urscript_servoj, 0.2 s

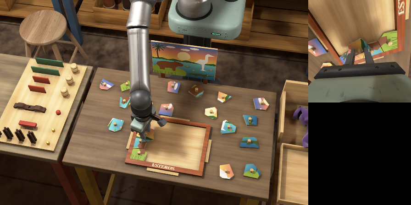R joints 26 60 31 77 -34 52 -62, 661 -80 29, 0 1 -100, 96 -26 0, 28. Torso joints 587. Base. Camera 1502 222 1480, -55 -17 -81, -22 97 -5
servoj([0.4458, 1.0511, 0.5354, 1.3400, -0.5862, 0.9088, -1.0755])
rq_move(191)
set_torso([0.587])
set_base([0.000, 0.000, 0.0000])

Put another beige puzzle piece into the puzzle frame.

servoj([0.4457, 1.0496, 0.5358, 1.3401, -0.5854, 0.9103, -1.0757])
set_base([0.000, 0.000, 0.0001])
